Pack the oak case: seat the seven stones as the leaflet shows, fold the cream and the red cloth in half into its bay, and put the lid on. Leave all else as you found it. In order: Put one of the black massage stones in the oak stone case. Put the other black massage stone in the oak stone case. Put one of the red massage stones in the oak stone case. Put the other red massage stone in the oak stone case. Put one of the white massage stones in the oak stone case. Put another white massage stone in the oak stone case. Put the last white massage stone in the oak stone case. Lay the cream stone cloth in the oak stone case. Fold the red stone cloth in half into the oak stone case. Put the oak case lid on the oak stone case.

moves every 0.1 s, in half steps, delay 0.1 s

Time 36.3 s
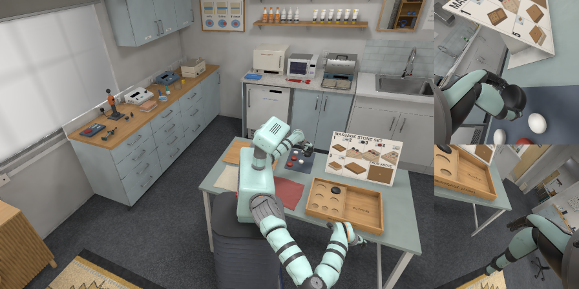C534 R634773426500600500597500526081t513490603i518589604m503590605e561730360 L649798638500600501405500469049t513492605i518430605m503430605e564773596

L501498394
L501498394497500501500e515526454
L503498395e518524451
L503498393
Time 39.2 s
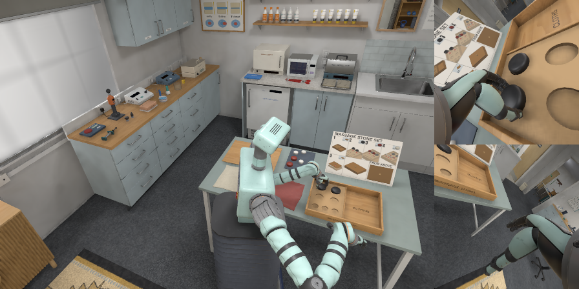C534 R634773426500600500597500526081t513490603i518589604m503590605e561730360 L652810564500600500405500469051t513493605i518430605m503430605e558791563

L496492498t500502500i500497500m500497500
L496468498t500505500i500494500m500494500
L493446506
L479446530
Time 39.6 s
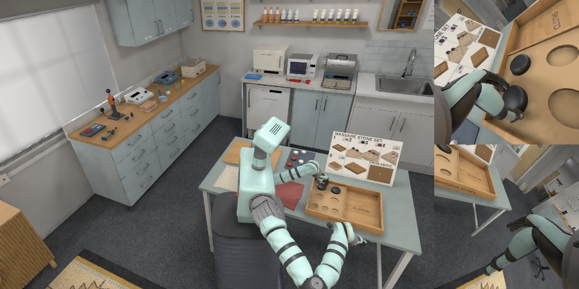C534 R634773426500600500597500526081t513490603i518589604m503590605e561730361 L651807564500600500405500469058t513496605i518425605m503426605e559791562

L467456557
L456474576
L449490585
L449498586
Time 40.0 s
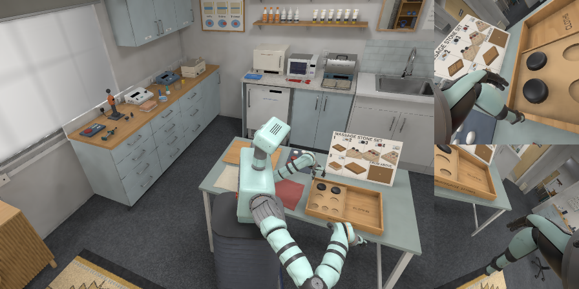C534 R634773426500600500597500526081t513490603i518589604m503590605e561730361 L647798573500600500405500469064t513499605i518422605m503423605e557790566

L450498587
L451498585
L451498585
L450498587
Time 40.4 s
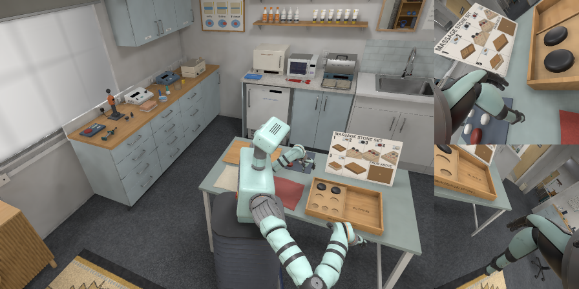C534 R634773426500600500597500526081t513490603i518589604m503590605e561730360 L636798593500600500405500469064t513499605i518422605m503423605e547789576

L450498587
L449498585
L449500585
L449504585
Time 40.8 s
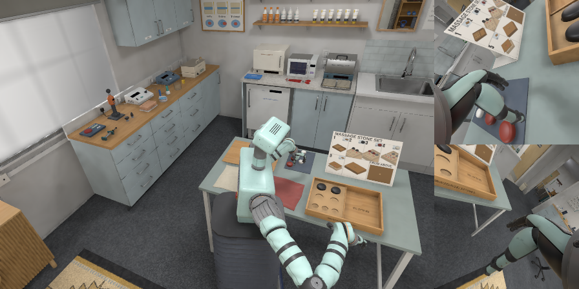C534 R634773426500600500597500526081t513490603i518589604m503590605e561730360 L624798615500600500405500469064t513499605i518422605m503423605e537784586

L455512578
L469534552
L484548521
L494534504
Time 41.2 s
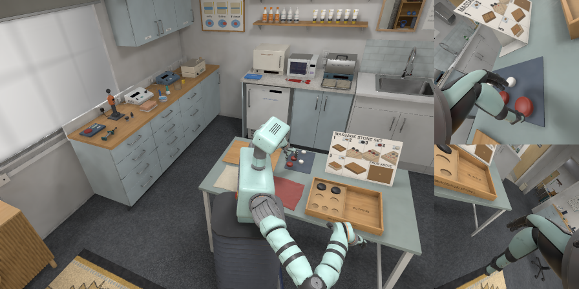C534 R634773426500600500597500526081t513490603i518589604m503590605e561730360 L616802631500600499405500469064t513499605i518422605m503423605e531781590

L496510498
hold
hold
L497518496t500498500i500503500m500503500
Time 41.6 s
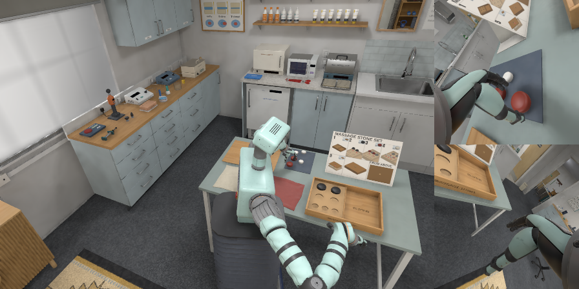C534 R634773426500600500597500526081t513490603i518589604m503590605e561730360 L615806632500600500405500469064t513499605i518422605m503423605e530782589

L497536496t500495500i500505500m500505500e524510487
L497536496i500505500
L497526496t500496500i500505500m500505500
L497512496t500496500i500505500m500505500
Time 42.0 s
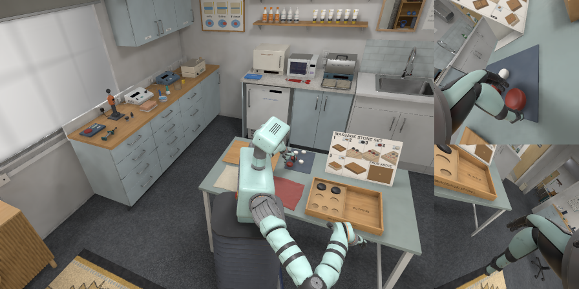C534 R634773426500600500597500526081t513490603i518589604m503590605e561730361 L615812632500600500405500469056t513496605i518427605m503427605e531784586

Lt500496500i500505500m500505500
Lt500496500i500505500m500505500
Lt500496500i500505500m500505500
Lt500496500i500505500m500505500
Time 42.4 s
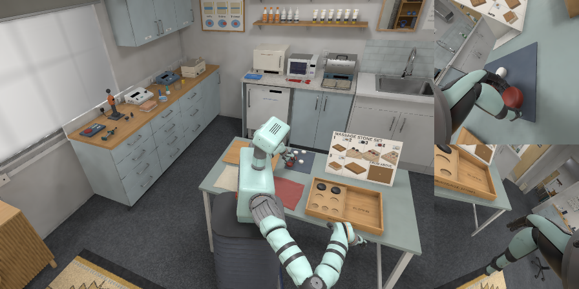C534 R634773426500600500597500526081t513490603i518589604m503590605e561730361 L615814632500600500405500469046t513491605i518432605m503432605e531784585

Lt500496500i500505500m500505500
Lt499500500i500501500m501500500
Lt500494499i500504499m500501499
Lt501487499i499507499m500503499
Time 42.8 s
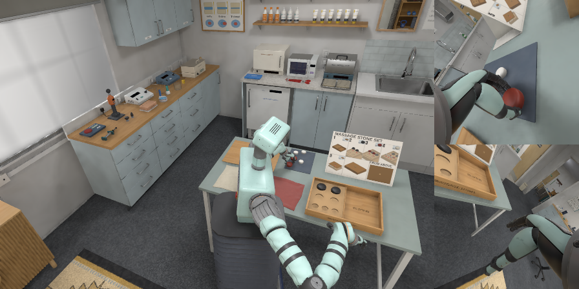C534 R634773426500600500597500526081t513490603i518589604m503590605e561730361 L615814632500600500405500469041t513489605i518436606m503436606e531784585

L496494498t501483497i499510498m500506498
L498470499
L501444494t501483497i500512498m500507499
L507428475501502498500
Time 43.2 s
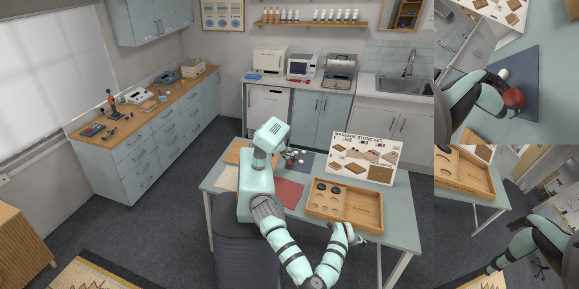C534 R634773426500600500597500526081t513490603i518589604m503590605e561730360 L615812632500600500405500469038t513487604i518436605m503436605e531783586

L518426453
L530450432500502500500e543504502
L538478414499504502500e551514484
L541492407e550516477
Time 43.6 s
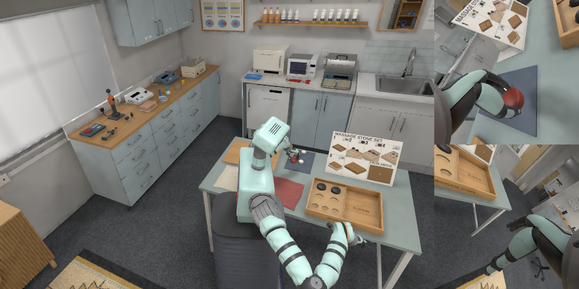C534 R634773426500600500597500526081t513490603i518589604m503590605e561730360 L619798623501600501405501470037t513487604i518437605m503437605e533782588

L541496407498504499500e549516475
L540498406498506499500e551516471
L539498408
L539496408500504500500
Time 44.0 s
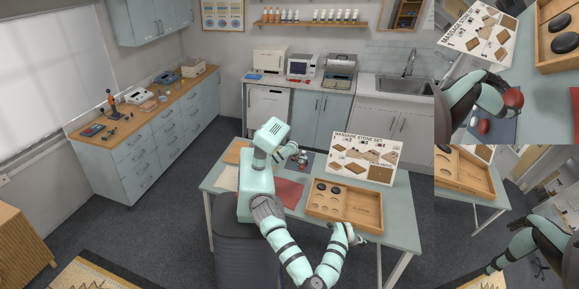C534 R634773426500600500597500526081t513490603i518589604m503590605e561730361 L630798601500600500404500473037t513487604i518437605m503437605e540787582

L540498406
L541498407500504500500
L541498409498504499500
L539498408498504499500
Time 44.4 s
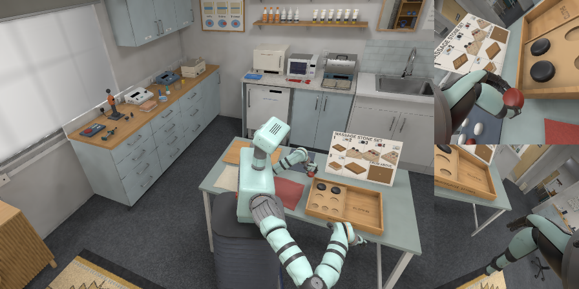C534 R634773426500600500597500526081t513490603i518589604m503590605e561730361 L639798581500600500403500475037t513487604i518437605m503437605e550790573

L539498408500504500500
L539496408500506500500
L540496406e555490486
L539498408501504498500e554486492
